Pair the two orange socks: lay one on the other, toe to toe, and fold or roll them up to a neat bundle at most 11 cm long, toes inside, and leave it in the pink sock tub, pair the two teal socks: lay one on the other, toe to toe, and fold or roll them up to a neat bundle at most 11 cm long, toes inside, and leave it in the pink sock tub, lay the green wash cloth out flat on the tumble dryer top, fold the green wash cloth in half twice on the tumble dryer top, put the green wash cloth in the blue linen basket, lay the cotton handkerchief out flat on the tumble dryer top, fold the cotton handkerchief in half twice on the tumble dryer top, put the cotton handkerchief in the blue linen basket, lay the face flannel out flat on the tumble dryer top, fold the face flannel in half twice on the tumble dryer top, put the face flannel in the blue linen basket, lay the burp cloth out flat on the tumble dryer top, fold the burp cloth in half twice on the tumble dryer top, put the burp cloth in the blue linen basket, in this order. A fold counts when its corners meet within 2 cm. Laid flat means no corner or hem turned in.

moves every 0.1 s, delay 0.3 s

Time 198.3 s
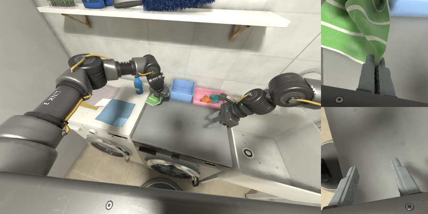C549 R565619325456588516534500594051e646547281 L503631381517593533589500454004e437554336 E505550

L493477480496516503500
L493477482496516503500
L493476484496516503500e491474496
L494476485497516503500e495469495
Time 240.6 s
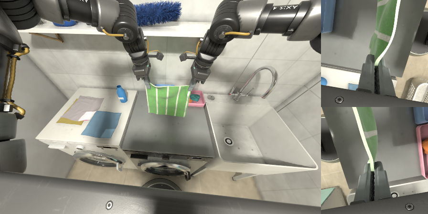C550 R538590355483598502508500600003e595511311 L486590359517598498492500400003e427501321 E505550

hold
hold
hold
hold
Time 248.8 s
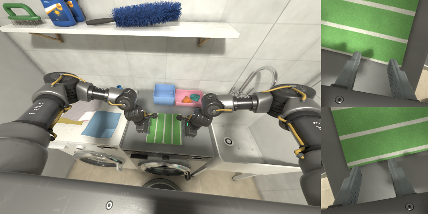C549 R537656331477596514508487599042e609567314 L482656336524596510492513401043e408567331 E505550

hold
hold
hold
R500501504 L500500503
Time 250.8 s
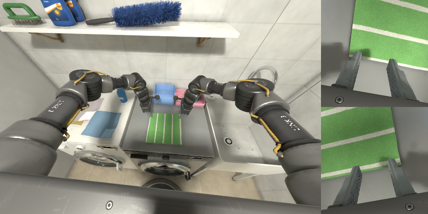C549 R537663368479598499508502600042e585568322 L484663371521598496491497400042e428568334 E505550

R501522508499500500500e463520495 L500522508499500500500
R501518504e474517494 L500518503
R500511502e485512496 L501511501
R500506500e495506498 L500505500
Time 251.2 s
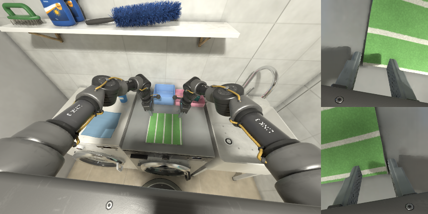C550 R537671374478597495508507599042e567575322 L484671377520598491492493401042e444574333 E505550

Re499502499 L499502500
hold
R500501500 L500501500
R500501500500500500497 L500500500500500500497
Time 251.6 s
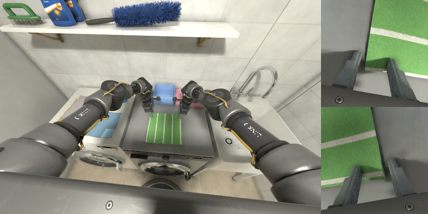C549 R537675375478597494508507599042e559580321 L484675378520598491492493401042e450578332 E505550

hold
R500501499 L500500499
R500501498500500500497 L500501498500500500497
R500500497 L500500498
R500500496500500500497 L499500498500500500497
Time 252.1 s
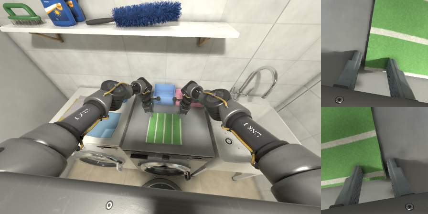C549 R537675375478598495508507599039e559580321 L484675378520598491492493401039e450578332 E505550

R500500497 L500500497
R500500498500500500497 L500500497500500500497
R500500497 L500500497
R500500497500500500497 L500500498500500500497
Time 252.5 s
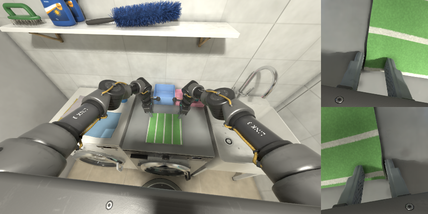C549 R537675374478598495508507599033e562579321 L484675377520598491492493401033e448578332 E505550

L500500498
R500500498500500500497 L500500498500500500497
R499500497 L499500497
R499500497500500500497 L499500497500500500497
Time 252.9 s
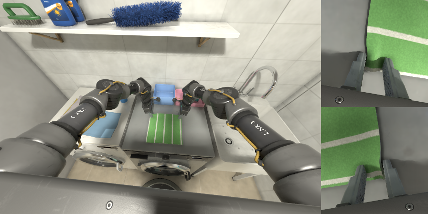C549 R537675373479598495508507599027e565578321 L484675376520598491492493401027e447578332 E505550

R500500498 L500500497
R500500498500500500497 L500500498500500500497
R500500497 L500500498
R500500497500500500497 L500500498500500500497
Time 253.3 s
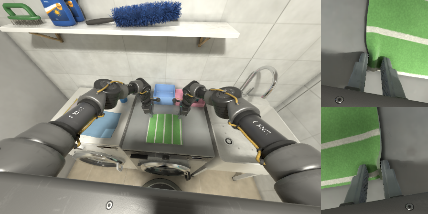C549 R537675372479598495508507599021e566578322 L484675375520598491492493401021e444577332 E505550

L500500498
R500500499500500500497 L500500499500500500497
hold
R500500500500500500497 L500500500500500500497
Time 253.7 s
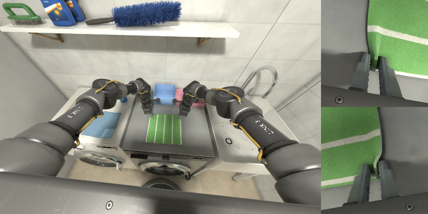C549 R537675371479598495508507599016e568577322 L484675374520598491492493401015e443577333 E505550

hold
R500501500500500500497 L500500500500500500497
hold
R500501500500500500497
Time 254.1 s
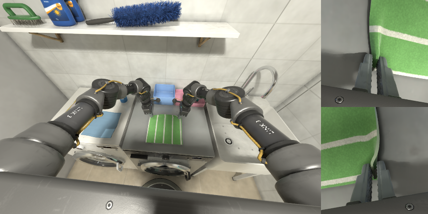C549 R537675371479598495508507599010e569577322 L484675374520598491492493401009e443577333 E505550

hold
hold
hold
hold
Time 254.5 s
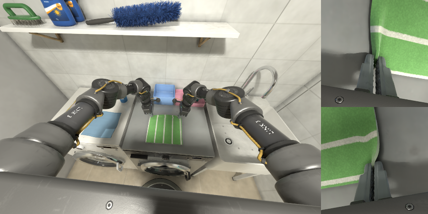C549 R537675371479598495508507599003e569577322 L484675374520598491492493401006e443577333 E505550

R500497499501500500507 L500498500501500500500
R500493499502500500500 L500494499502500500500
R501487498503500500500 L499487497503500500500e479486503
R500482495504500499500 L499481495504500499497
R499478491506500499500 L499478492506500499500
R499479488507500500500 L499479489508500499500
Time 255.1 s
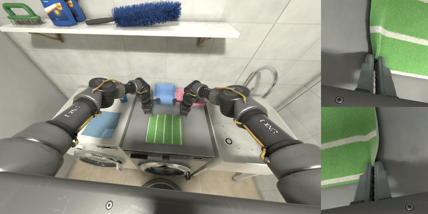C550 R537673370479598497508505600003e572576322 L484673374520598493492495400005e440576333 E505550

R499480486508500500500 L499481486508500499507
R499483484508500500500 L499483484508500499507
R498485482508500500500 L499485482508500499500
R498487481507500500500 L499487481507500499500
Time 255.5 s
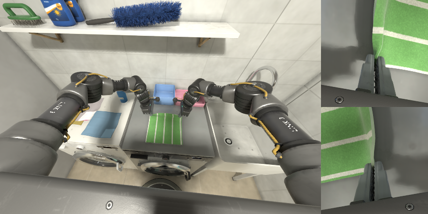C549 R537665367480598506508496600003e586571321 L483665370521598502492504400004e428570334 E505550

R498489480507500499500 L499489480507500499500
R498491479507500499500 L498491479507500500500
R498493478506500499500 L498492478506500500500
R498494478506500500500 L499493478506500500500
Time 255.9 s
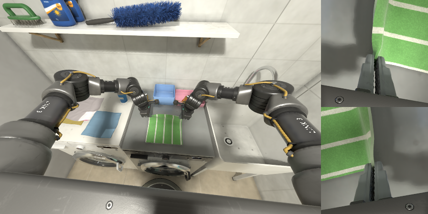C549 R536659359480596517508484598003e597568319 L483659362522597514492516402005e416567333 E505550

R498495477506500500500 L499495478506500499500e492497498
R498497477506500499500 L499497478506500499500
R498499477506500499500 L498499478507500499500
R498501478507500499500 L497502477507500500500
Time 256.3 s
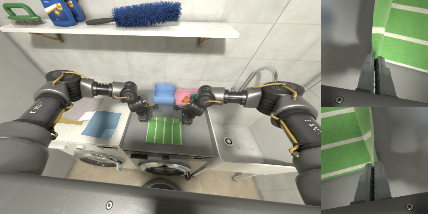C549 R535656350481594527508475596003e603567317 L482655353523595523492525404005e411566331 E505550

R498503478507500500500 L498504477507500500500
R498505478507500500500 L499505478506500500500
R498508478507500499500e496510501 L499507478507500500500
R498509479507500499500 L499508479508501500500
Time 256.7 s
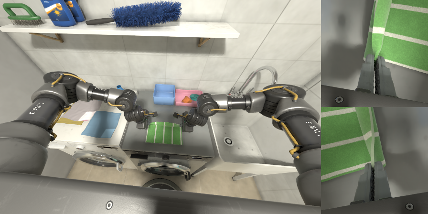C549 R535655341482592536508465593003e605569315 L482655344523592532493535407005e408567331 E505550

R498510480507500499500 L498510480508501499500
R498512481507500499500 L498512481507500499500
R498514484508500499500 L499515483507499499500
R499518485508500499500 L500518486508500499500e499525491
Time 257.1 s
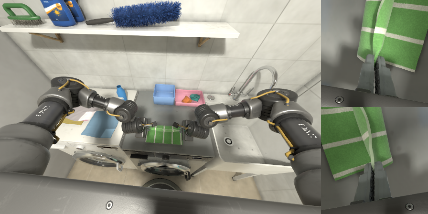C549 R534658332483588545508456589003e604573315 L481658335524588541492544411005e410572330 E505550

R499520489507500500500 L500520489507500499500
R499520493505500500500 L499519493505500500500
R500515496503500500500 L499515496503500500500
R500509498502499500500 L500509498502500500500
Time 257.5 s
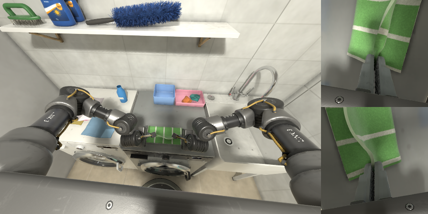C549 R533665325484583554507446584003e601583313 L481665328525583551493554416005e410582327 E505550

hold
hold
hold
R500500500 L500500500
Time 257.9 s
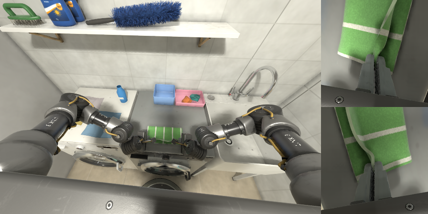C549 R533671323484580557506443582003e604589309 L481671327525581554493557418005e407588324 E505550

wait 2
R500499499499500500515 L500499500500500500509
R500499499498500500511 L500499499499500500515
R500498497497500500500 L500498497497500500509
R500498496496500500513 L500498496495500500507e498504498
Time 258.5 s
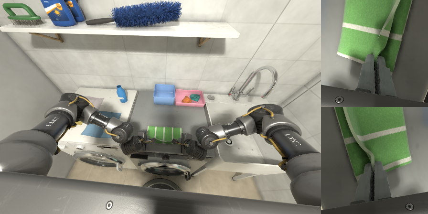C549 R533671324483580557506443582003e605588309 L481671327525581554493557418005e407588324 E505550

R499497495494500501500 L500497495494500500500e500502499
R499498494493500501520e497499502 L499498494493500501520e504498502
R499498492491500500500e495497504 L499498492491500501500
R500498490489500500505e495493506 L499498490489500501505
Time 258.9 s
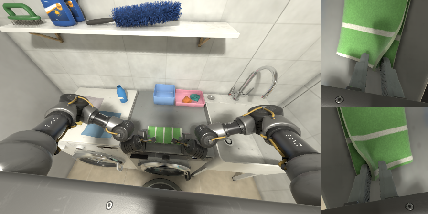C549 R533670322483582554507446584015e604589309 L481670326525583551493554416015e407589323 E505550

R500494491488500501500e498487507 L499495491488500501500
R500490493488500502500 L499490493488500501500
R500484496488500502500 L499484496488501500500
R501480498489500502500 L499480499489501500500
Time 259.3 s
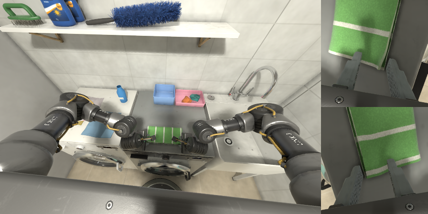C549 R533669319482588543507457590040e603587310 L480669322525588540493542410040e408587325 E505550

R504481503490500503500 L495481505490500499500
R508485508492499503500 L492485510491500498500
R512488511493499503500 L490488514492501498500
R513490512494499503500 L488490515493501498500
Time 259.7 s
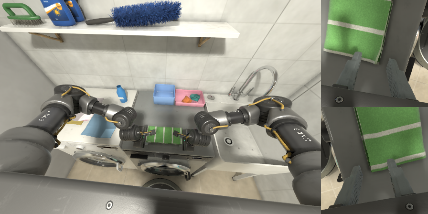C549 R533663317480594528508473596040e605579313 L480663321525594524492527404040e408578328 E505550

R513491512495500503500 L488491515495500498500
R513493511496500502500 L489492515496500499500
R509495508497500501500 L491494511497500500500
R506497505498500501500 L494497507498500500500
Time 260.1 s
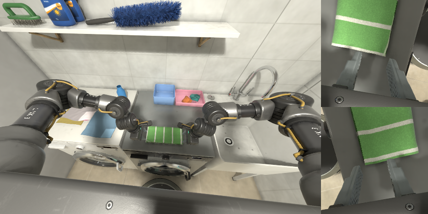C549 R537657321475595517508484598040e613573310 L476657326527595513492515402040e399572326 E505550

R503498503 L497499503
hold
hold
hold
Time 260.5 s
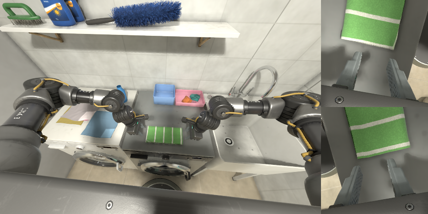C549 R541655325473595513508489599040e618570308 L472655330528596508492511401040e394569324 E505550

B500500496
B500500485
B500500469
R502500499 L502500500 B500500453
L503499500 B500500441
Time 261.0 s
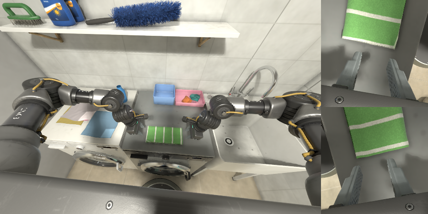C549 R542655325473595513508489599040e618570308 L472655331528596508492511401040e394569324 E505550

R503500499 L503499500 B500500433
B500500429
L500500500 B500500431
B500500437
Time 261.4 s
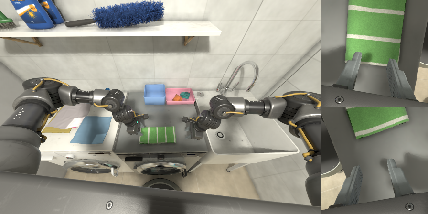C550 R542655325473595513508489599040e619570308 L472655331528596508492511401040e395569324 E505550

R499500500 B500500445
B500500458
B500500474
R498500500 L498500499 B500500489
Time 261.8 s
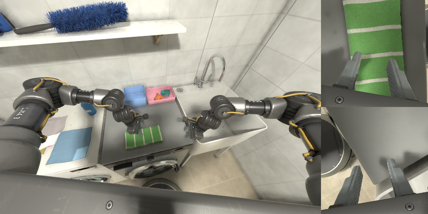C549 R542655325473595513508489599040e618570308 L472655331528596508492511401040e394569324 E505550

L497500499
hold
R499499500
hold
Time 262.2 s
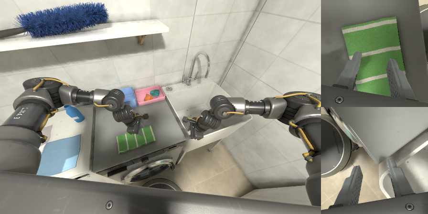C549 R541655325473595513508489599040e618570308 L472655331528596508492511401040e394569325 E505550

hold
hold
hold
hold
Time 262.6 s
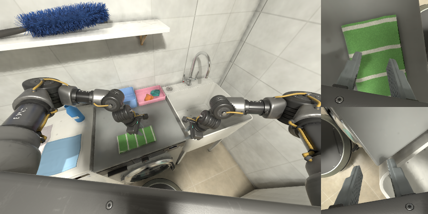C549 R542655325473595513508489599040e618570308 L472655331528596508492511401040e394569324 E505550

R501499500 L501500500500502501500
R503499499 L503499501499505502500
R505498499 L505498502499509505500
R507496499 L506498502499513507500
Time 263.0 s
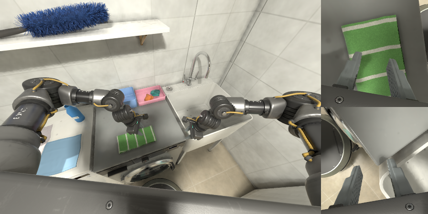C549 R542655325473595513508489599040e618570308 L472655331528596508492511401040e394569324 E505550

R508495499 L508499502498516507500
R508496498 L508499502498516507500
R508496498 L507499502498516508500
R508495498 L507498502498516508500
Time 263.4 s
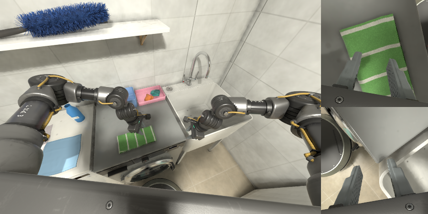C549 R543654325473595513508489599040e620569307 L474654331523597504479509403040e400567328 E505550

R508495498 L507499503498516508500
R509496499 L507500502498517508500
R509496499 L507500502499516508500e532490507
R509495498 L507500502499516508500e536484507
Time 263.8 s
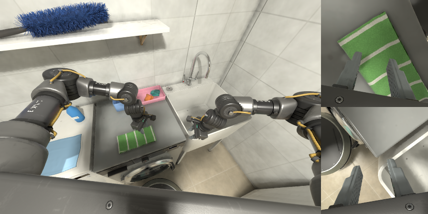C549 R547652324473595513508489599040e623568305 L477654332512599497456502410040e412563332 E505550

R511494498 L507502502500517507500e534483505
R513494498 L508505503502517505500e529492503
R514493498 L509510503503517504500e526498501
R514493498 L508514502503517505500e527505500
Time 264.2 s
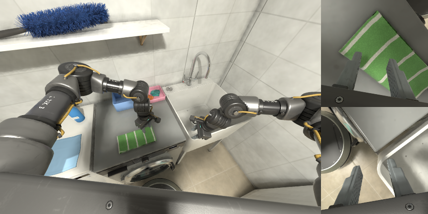C549 R550650323473595513508489599040e626566302 L479654333499600493436494423040e425559335 E505550

R514492498 L507516503503518505500e526507499
R513494498 L507517502502518504500
R512495499 L506515502502518504500
R510497499 L505515502503516504500
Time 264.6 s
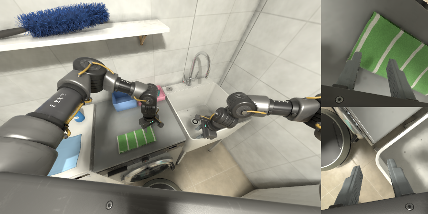C549 R556647323473595513508489599040e631564299 L483658335491600497419491441040e438558336 E505550

R510498499 L504518501502511503500
R510499498 L503520501e507518497
R507500499 L502516501501501500500
R503500499 L500511500
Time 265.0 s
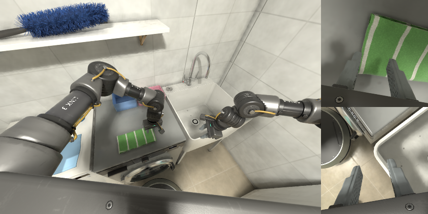C549 R561645322473595513508489599040e635562295 L485665336485599503408487463040e447561335 E505550

R501500500 L500505500
hold
hold
hold
